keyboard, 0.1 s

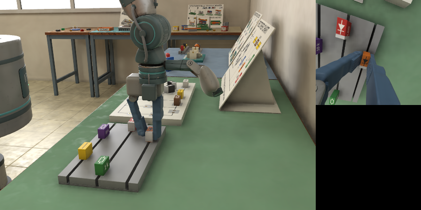R -17 320 728, 0 100 0, 98 0 -21, 17. Base. Camera 356, -1 32 95, 100 2 0

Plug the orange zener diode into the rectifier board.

> r4 x17
